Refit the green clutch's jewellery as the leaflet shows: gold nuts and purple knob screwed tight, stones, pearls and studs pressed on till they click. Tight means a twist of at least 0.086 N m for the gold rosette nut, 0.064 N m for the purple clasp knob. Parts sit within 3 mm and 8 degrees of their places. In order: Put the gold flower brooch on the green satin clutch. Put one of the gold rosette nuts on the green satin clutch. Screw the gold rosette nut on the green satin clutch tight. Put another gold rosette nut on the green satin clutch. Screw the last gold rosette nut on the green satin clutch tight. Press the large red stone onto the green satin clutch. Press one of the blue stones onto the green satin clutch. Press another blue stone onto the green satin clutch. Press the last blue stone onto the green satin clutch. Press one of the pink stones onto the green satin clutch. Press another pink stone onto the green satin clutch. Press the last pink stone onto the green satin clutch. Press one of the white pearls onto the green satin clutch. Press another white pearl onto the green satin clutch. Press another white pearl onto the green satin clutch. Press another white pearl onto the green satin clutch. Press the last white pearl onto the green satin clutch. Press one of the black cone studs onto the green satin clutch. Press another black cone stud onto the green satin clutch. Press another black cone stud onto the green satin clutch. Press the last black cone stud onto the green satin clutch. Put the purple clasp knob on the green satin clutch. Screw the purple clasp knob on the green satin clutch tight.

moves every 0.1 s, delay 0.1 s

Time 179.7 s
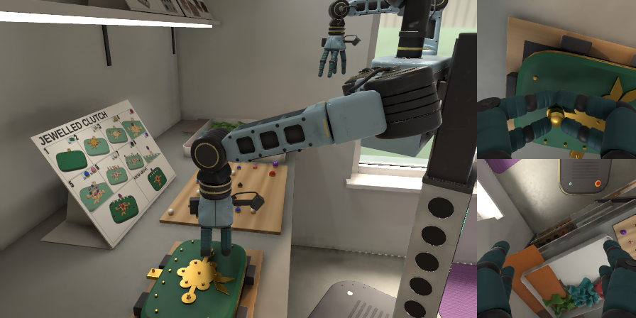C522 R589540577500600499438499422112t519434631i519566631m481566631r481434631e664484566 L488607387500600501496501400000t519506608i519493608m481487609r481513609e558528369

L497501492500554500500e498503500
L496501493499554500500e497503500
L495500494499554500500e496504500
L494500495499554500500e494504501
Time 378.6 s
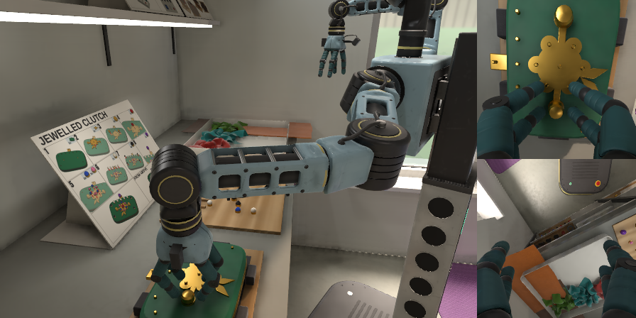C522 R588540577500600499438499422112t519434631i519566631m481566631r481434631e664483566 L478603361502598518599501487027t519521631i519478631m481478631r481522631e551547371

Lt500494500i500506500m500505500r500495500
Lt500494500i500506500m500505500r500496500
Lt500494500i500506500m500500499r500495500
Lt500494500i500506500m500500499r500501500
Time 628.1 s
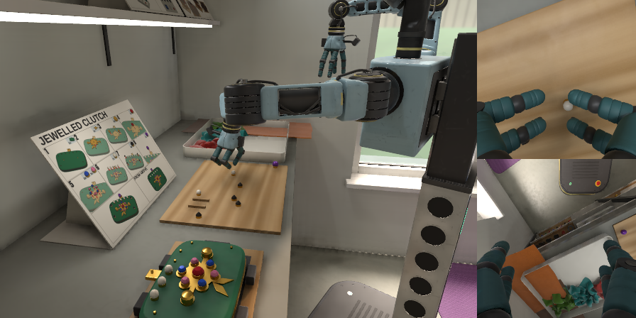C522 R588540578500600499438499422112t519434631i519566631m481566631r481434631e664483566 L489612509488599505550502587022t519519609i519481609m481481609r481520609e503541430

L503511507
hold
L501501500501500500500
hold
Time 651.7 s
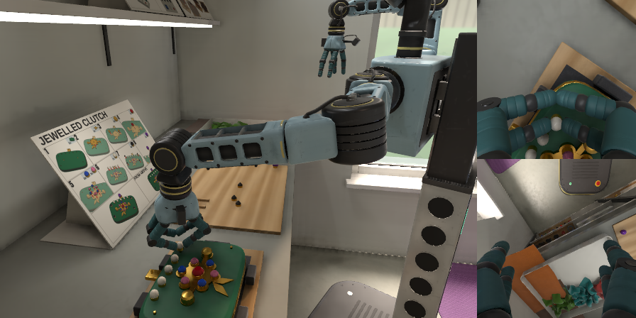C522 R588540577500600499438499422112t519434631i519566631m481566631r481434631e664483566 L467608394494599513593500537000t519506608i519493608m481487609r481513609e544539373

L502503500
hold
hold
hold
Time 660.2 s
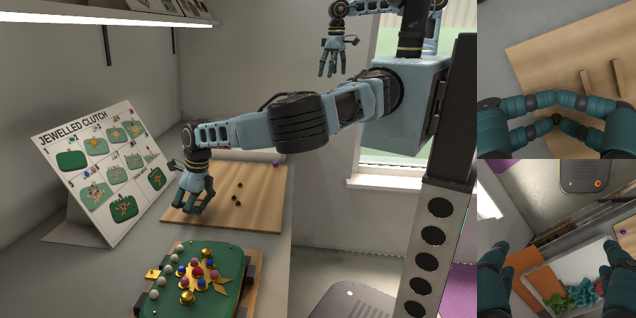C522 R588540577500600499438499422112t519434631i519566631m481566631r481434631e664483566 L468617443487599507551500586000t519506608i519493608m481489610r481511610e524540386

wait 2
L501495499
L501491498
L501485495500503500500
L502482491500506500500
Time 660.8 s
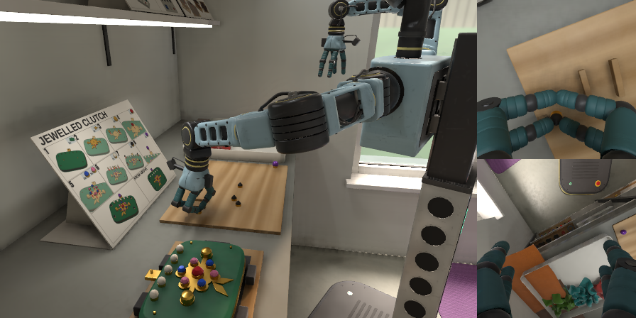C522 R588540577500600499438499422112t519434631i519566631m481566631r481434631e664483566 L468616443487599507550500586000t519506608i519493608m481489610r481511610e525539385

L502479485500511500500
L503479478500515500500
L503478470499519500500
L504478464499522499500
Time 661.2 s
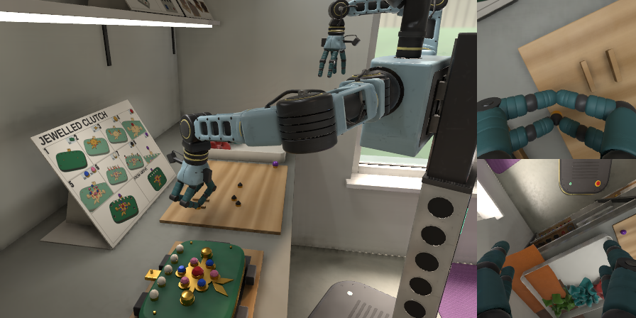C522 R588540578500600499438499422112t519434631i519566631m481566631r481434631e664483566 L468609439488599508559501581000t519506608i519493608m481489610r481511610e528538382

L505478459499523499500
L505479457499524499500
L506482455499525499500
L506485454499525499500
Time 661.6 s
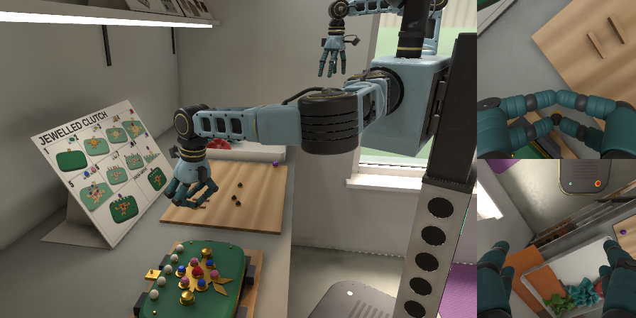C522 R588540577500600499438499422112t519434631i519566631m481566631r481434631e664483566 L469603427491599510577501564000t519506608i519493608m481489610r481511610e536537377

L506489453499525499500e519501490
L506492453499524499500
L505499457499523500500
L505506463498521500500
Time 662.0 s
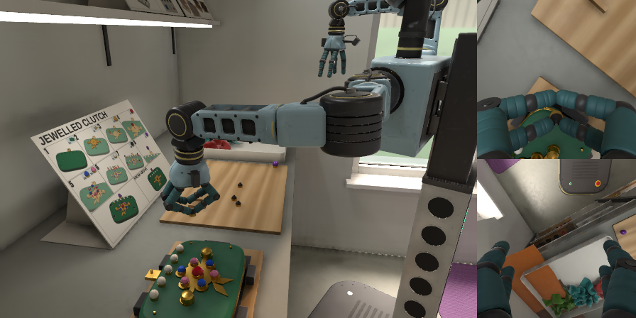C522 R588540577500600499438499422112t519434631i519566631m481566631r481434631e664483566 L471599412495599511592500540000t519506608i519493608m481489610r481511610e543536373

L504514474498517500500
L503518485499513500500
L502518493499508500500
L502515497
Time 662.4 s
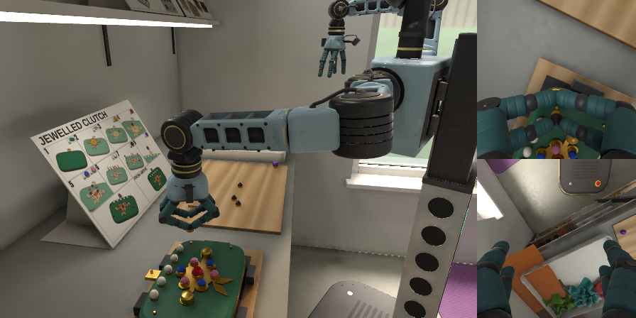C522 R588540577500600499438499422112t519434631i519566631m481566631r481434631e664483566 L472602402497599511598501520000t519506608i519493608m481489610r481511610e546536372

L502509499
hold
hold
hold
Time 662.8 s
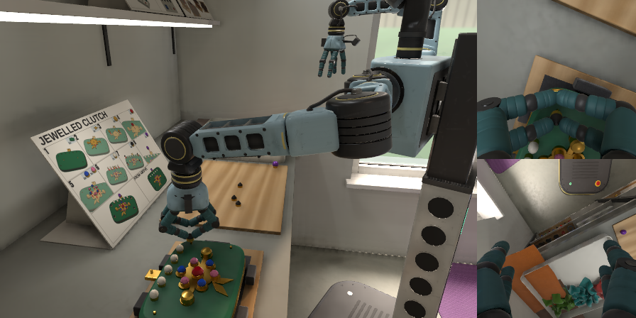C522 R588540577500600499438499422112t519434631i519566631m481566631r481434631e664483566 L472606401498599511599501516000t519506608i519493608m481489610r481511610e545536372

hold
hold
hold
L501499501
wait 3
L503500501
L503501501
L503503501
L503505501
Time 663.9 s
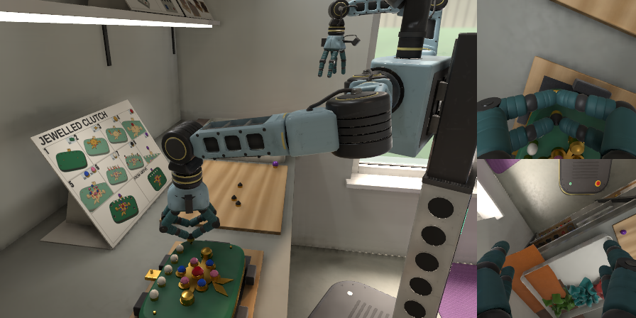C522 R588540577500600499438499422112t519434631i519566631m481566631r481434631e664483566 L473606401498599511599501517000t519506608i519493608m481489610r481511610e545536372

L502505501
L502504500
hold
hold
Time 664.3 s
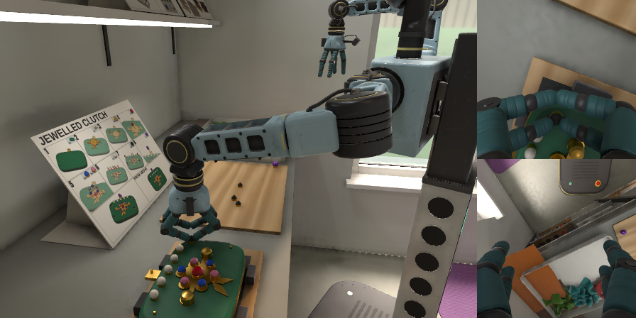C522 R588540577500600499438499422112t519434631i519566631m481566631r481434631e664483566 L473608402497599511599501517000t519506608i519493608m481489609r481511610e545536372

hold
L501503500t500498499i500504498m500507496r500493496
L501505500t500498498
L501506501i500504497r500493495
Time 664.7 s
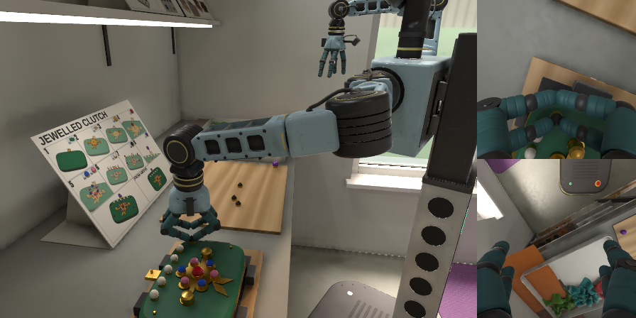C522 R588540578500600499438499422112t519434631i519566631m481566631r481434631e664483566 L473608401497599510599501516000t519506608i519494608m481489609r481511610e545536372

L501505501
L501505501
L501505501r500493496
hold
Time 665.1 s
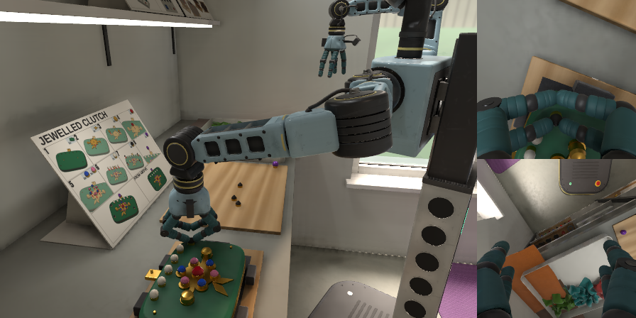C522 R589540577499600499438499422112t519434631i519566631m481566631r481434631e664483566 L473609401497599510599501517000t519506608i519494608m481489609r481510609e545536373

hold
L501503501
L501501501
L501499501
L501497501
L501495501
L501494502
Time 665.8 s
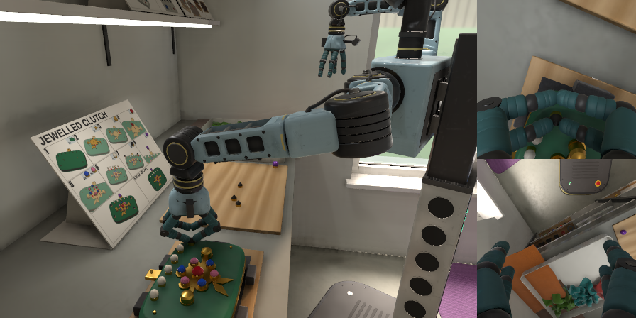C522 R588540577500600499438499422112t519434631i519566631m481566631r481434631e664483566 L473609401498599510599501517000t519506608i519494608m481489609r481511609e545536373

hold
hold
hold
L501498500
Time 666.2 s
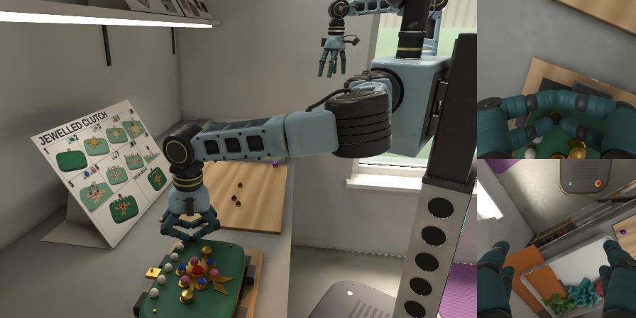C522 R588540577500600499438499422112t519434631i519566631m481566631r481434631e664483566 L473608402498599511599501516000t519506608i519494608m481489610r481511610e545536372

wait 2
L501500500
L502501500
L502503499
L502503499
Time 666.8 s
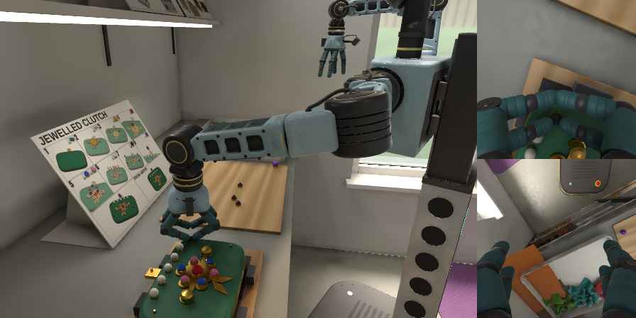C522 R588540577500600499438499422112t519434631i519566631m481566631r481434631e664483566 L473608402498599511599501516000t519506608i519494608m481489610r481511610e545536373

L501502499
hold
hold
hold
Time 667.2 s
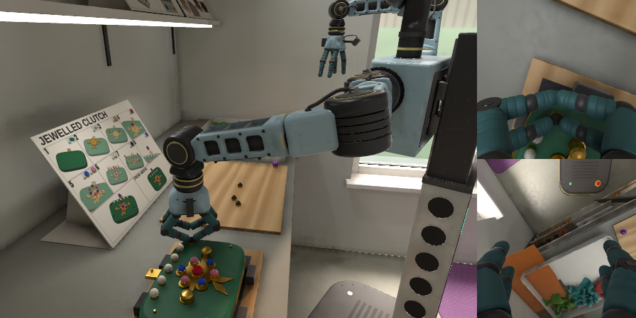C522 R588540578500600499438499422112t519434631i519566631m481566631r481434631e664483566 L473609402497599510599501516000t519506608i519494608m481489610r481511610e545536373

Lt500499499i500502498m500506495r500494495
Lt500505500i500496500m500500497r500500497
Lt500511501i500489501m500494499r500506499
Lt500512501i500488502m500492500r500508500
Lm500492501r500509501
Lr500505500
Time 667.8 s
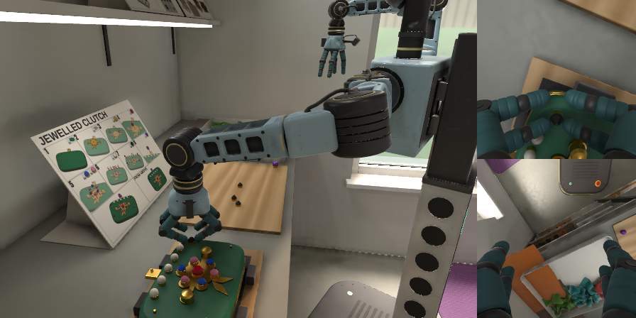C522 R588540577500600499438499422112t519434631i519566631m481566631r481434631e664483566 L473609401498599510599501517016t519517609i519484609m481484609r481516609e545536373

Lm500498500r500502500
Li500499500
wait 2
L502496500e501504499
L502490500
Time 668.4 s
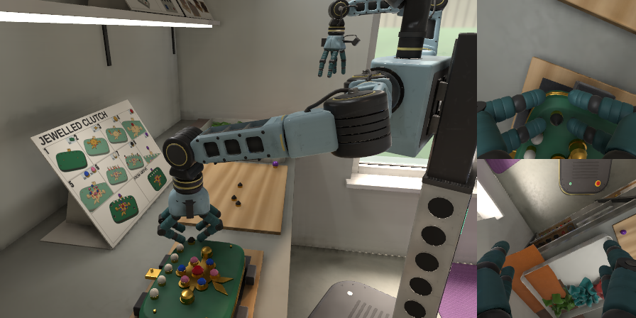C522 R588540577500600499438499422112t519434631i519566631m481566631r481434631e664483566 L473609402498599511599501517021t519519609i519481609m481481609r481520609e545536373

L501485501
L502483502
L502483506500499500500
L504484513500496500500
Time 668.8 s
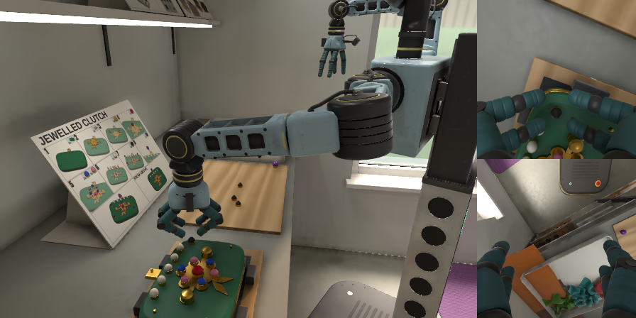C522 R588540577500600499438499422112t519434631i519566631m481566631r481434631e664483566 L473605402497599511599501516022t519519609i519481609m481481609r481520609e545537372

L506485521500492500500
L508487530500485500500
L509489536500480500500
L510492540501477500500
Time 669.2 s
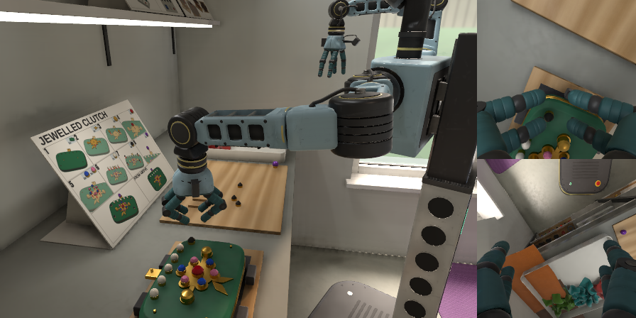C522 R588540577500600499438499422112t519434631i519566631m481566631r481434631e664483566 L474601409496599510596501527022t519519609i519481609m481481609r481520609e546536372

L511495541501477500500
L511498541501477500500
L511499541500476500500
L511500541500476500500
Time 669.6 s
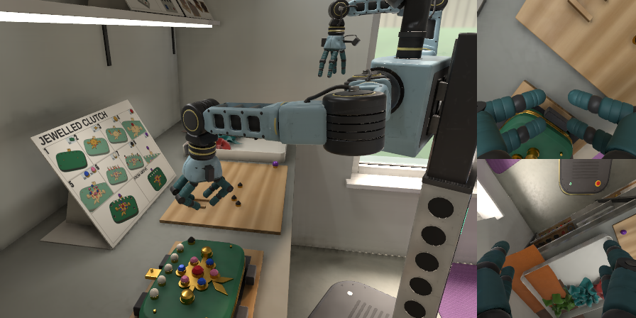C522 R588540577500600499438499422112t519434631i519566631m481566631r481434631e664483566 L477599422494599509586501551022t519519609i519481609m481481609r481520609e543535373

L511501541500476500500
L511501540501476500500
L511501540501476500500
L511501539501476500500
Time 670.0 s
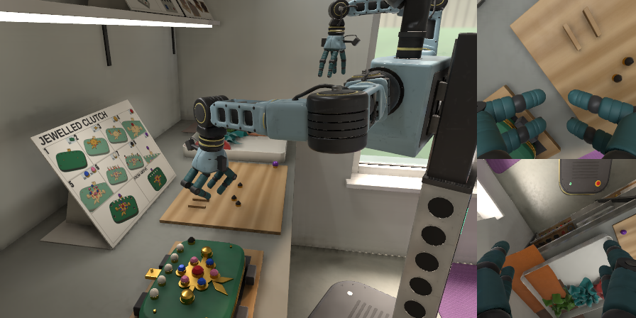C522 R588540578500600499438499422112t519434631i519566631m481566631r481434631e664483566 L480600435492599507569501572022t519519609i519481609m481481609r481520609e538536376

L511502539501476500500
L511503539501476500500
L512504539500476500500
L513505538500476500500
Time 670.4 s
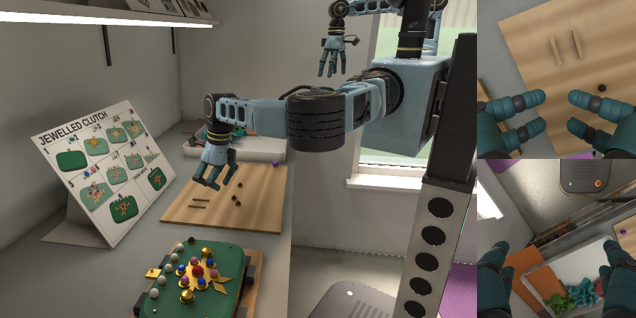C522 R588540577500600499438499422112t519434631i519566631m481566631r481434631e664483566 L483601448490599505547501588022t519519609i519481609m481481609r481520609e531537381

L514505537500476500500
L514506537501476501500
L514507538501476501500
L513508538500476500500e474505530
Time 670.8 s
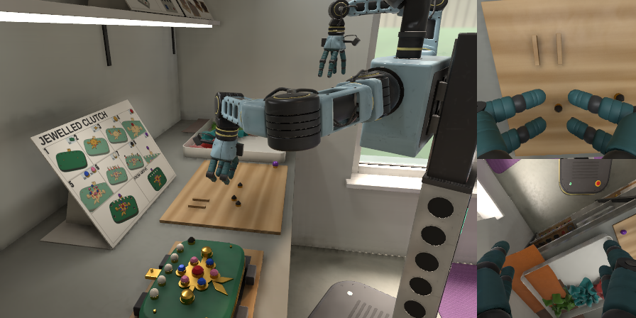C522 R588540578500600499438499422112t519434631i519566631m481566631r481434631e664483566 L487603460489599502522501598022t519519609i519481609m481481609r481520609e522539388

L512508538500476500500e474504533
L512509537500476500500e476503534
L513511537500476500500
L514513536501476500500
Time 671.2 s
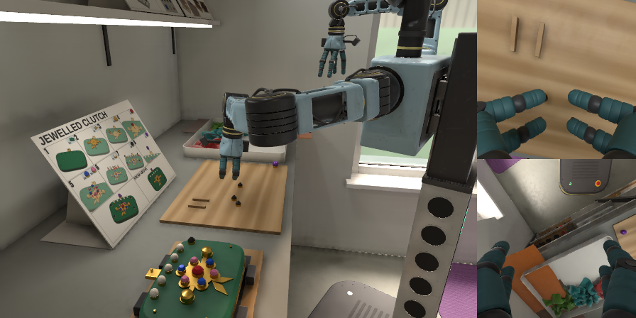C522 R588540578500600499438499422112t519434631i519566631m481566631r481434631e664483566 L491606472489599498495501600022t519519609i519481609m481481609r481520609e514541398

L513515532501478500500
L511518526501481501500
L508518518500486501500
L505517511
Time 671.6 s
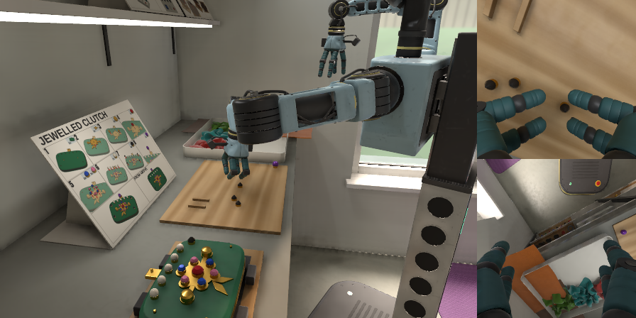C522 R588540578500600499438499422112t519434631i519566631m481566631r481434631e664483566 L495611483490599496471501596022t519519609i519481609m481481609r481520609e508543408

L502512506
L501507502
L501503500501500500500
hold
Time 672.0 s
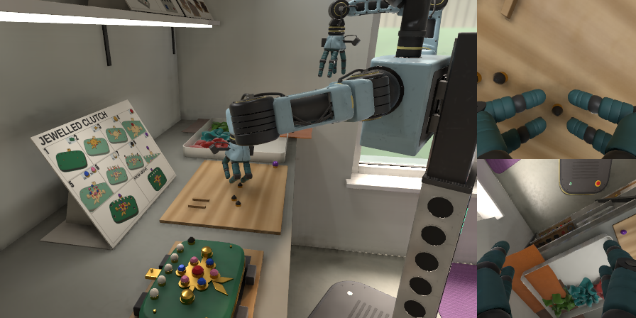C522 R588540578500600499438499422112t519434631i519566631m481566631r481434631e664483566 L495615485490599495466501594022t519519609i519481609m481481609r481520609e507545412

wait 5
L500500499
hold
hold
hold
L501501500
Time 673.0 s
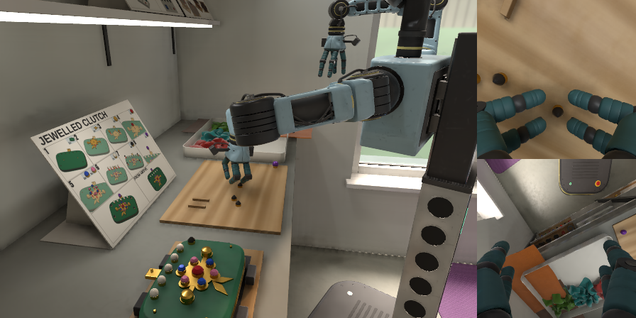C522 R588540578500600499438499422112t519434631i519566631m481566631r481434631e664483566 L495615485490599496467501594022t519519609i519481609m481481609r481520609e507546412

L500503501
L500506502
L500508502
L500509501
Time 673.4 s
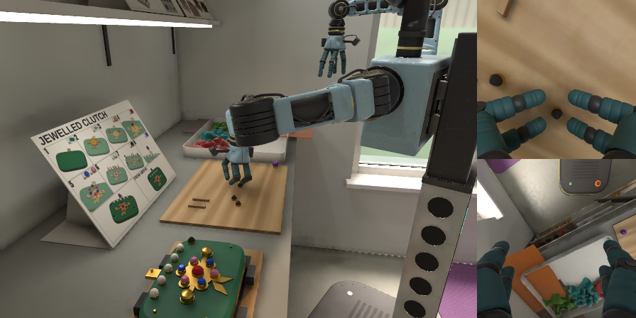C522 R588540578500600499438499422112t519434631i519566631m481566631r481434631e664483566 L495617485490599496467501594022t519519609i519481609m481481609r481520609e507546412

L501507501
L501505500
hold
hold
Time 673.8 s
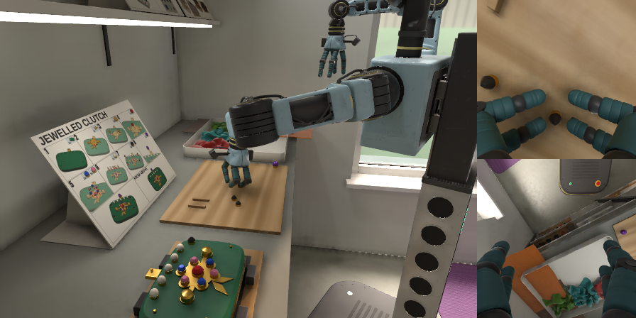C522 R588540578500600499438499422112t519434631i519566631m481566631r481434631e664483566 L495619485490599496467501594022t519519609i519481609m481481609r481520609e507547413

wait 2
L501499499t500495500i500505500m500505500r500495500
hold
L501500498t500495500i500505500m500505500r500495500
L501500499t500495500i500505500m500505500r500495500
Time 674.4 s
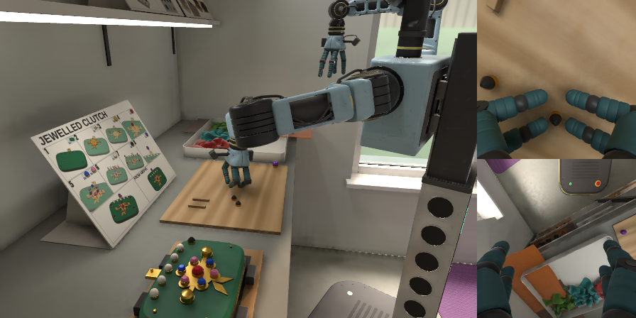C522 R588540578500600499438499422112t519434631i519566631m481566631r481434631e664483566 L495619485490599496467501594015t519516609i519484609m481484609r481517609e507547413

Lt500495500i500505500m500505500r500495500
Lt500495500i500505500m500505500r500495500
Lt500495500i500505500m500505500r500495500
Lt500495500i500505500m500500499r500501500
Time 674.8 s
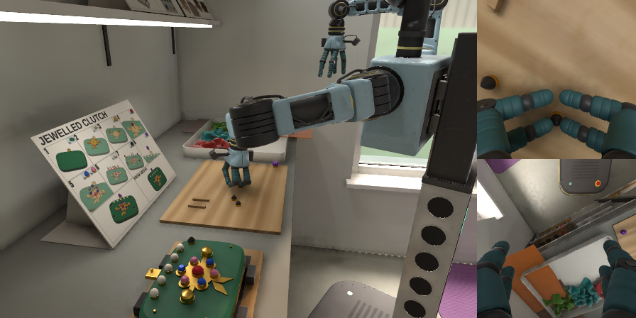C522 R588540578500600499438499422112t519434631i519566631m481566631r481434631e664483566 L495619485490599496467501594004t519510609i519490609m481489609r481511609e507547413

Lt500500499i500501499m500501499r500499499
Lt500500499i500502498m500504497r500496497
Lt500500498i500503497m500505497r500495497
Lt500499499
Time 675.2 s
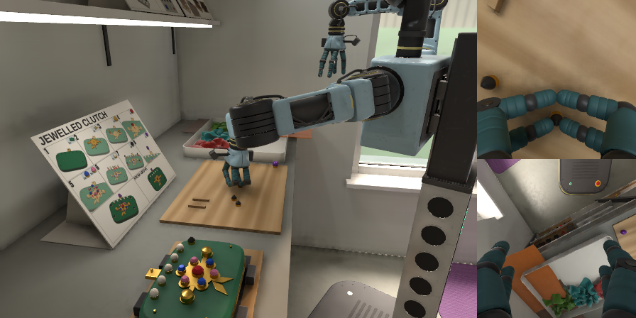C522 R588540578500600499438499422112t519434631i519566631m481566631r481434631e664483566 L495619485490599496467501594000t519507608i519493609m481489609r481511609e507547413

Li500502498m500505497
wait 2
L501497499
L500495499
L500492499
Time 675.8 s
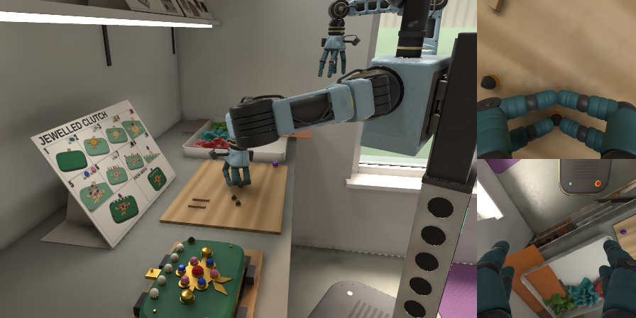C522 R588540578500600499438499422112t519434631i519566631m481566631r481434631e664483566 L495619485490599496467501594000t519507608i519494608m481489609r481511609e507547413

L501491499
L501492499
hold
hold
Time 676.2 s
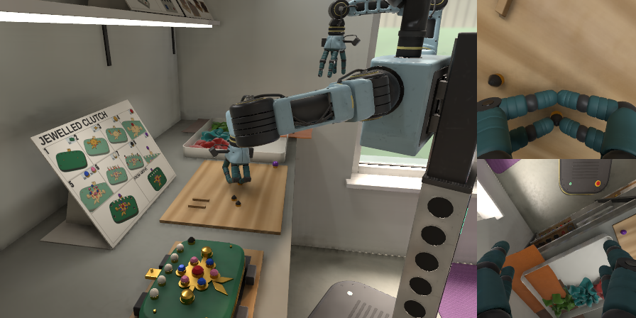C522 R588540578500600499438499422112t519434631i519566631m481566631r481434631e664483566 L495617485490599496467500594000t519507608i519494608m481489609r481511609e507546412

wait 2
L500496498
L500492496
L499489490
L498487484
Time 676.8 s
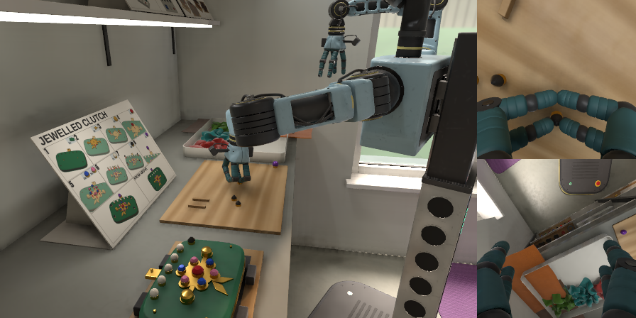C522 R588540578500600499438499422112t519434631i519566631m481566631r481434631e664483566 L495616484490599496467500594000t519507608i519494608m481489609r481511609e507546412

L495486476500499500500
L493486470500497500500
L491486461500495500500
L489486455499493500500
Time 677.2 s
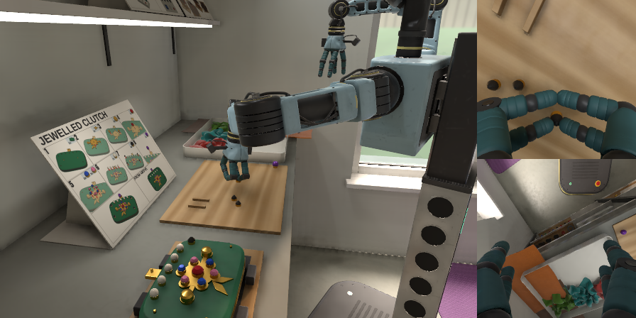C522 R588540578500600499438499422112t519434631i519566631m481566631r481434631e664483566 L493611478490599496466500594000t519507608i519494608m481489609r481511609e510544405

L488487451499491500500
L488488450499490500500
L488490450500490500500
L489491450500490500500
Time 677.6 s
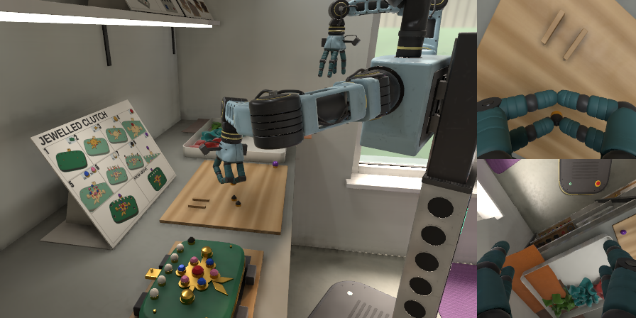C522 R588540578500600499438499422112t519434631i519566631m481566631r481434631e664483566 L490607463490599495457500590000t519507608i519494608m481489609r481511609e517540393

L490492450500490500500
L491492450499490500500e528495475
L491492450499491500500e528497477
L491492451499491500500
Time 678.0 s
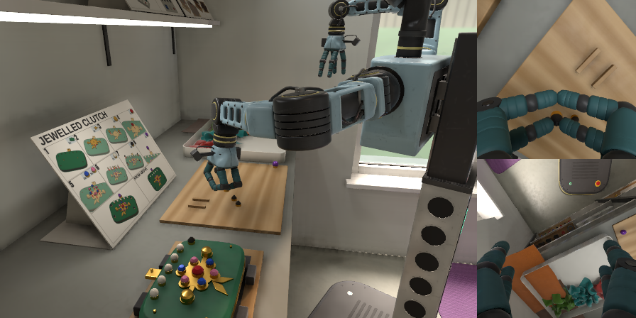C522 R588540578500600499438499422112t519434631i519566631m481566631r481434631e664483566 L486605447491599494448500585000t519507608i519494608m481489609r481511609e527537383

L491491451499490500500
L491492451500490500500
L491493451500490500500
L491494450499490500500e523499487
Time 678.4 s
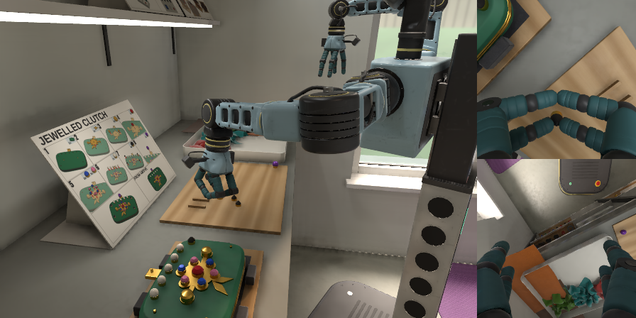C522 R588540577500600499438499422112t519434631i519566631m481566631r481434631e664484565 L483602431492599493439500579000t519507608i519494608m481489609r481511609e536536377

L490494451499490500500
L489494451499490500500
L489494451500491500500
L490494450500491500500
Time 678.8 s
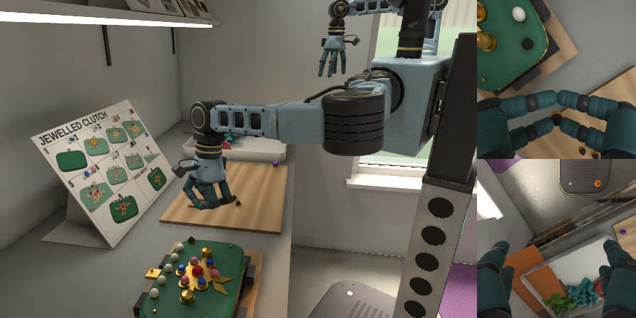C522 R588540577500600499438499422112t519434631i519566631m481566631r481434631e664483566 L479600415493599492430501572000t519507608i519494608m481489609r481511609e543536373

L490494450499491501500
L490494449499490501500
L489495450499490501500e508501497
L489496450499490500500e505503498
